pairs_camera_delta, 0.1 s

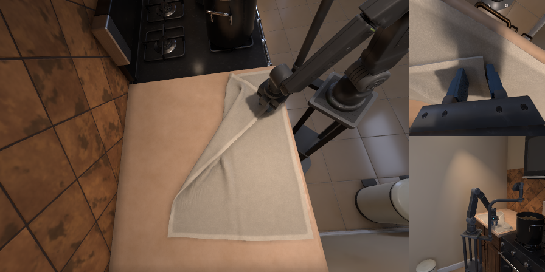R 249 -126 762, 7 32 95, 65 70 -29, 35. Camera 704, -12 -37 -92

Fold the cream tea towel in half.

position x=-5 y=-5 z=+2 rotation rx=+0.0 ry=-0.1 rz=+0.0 grip=-10
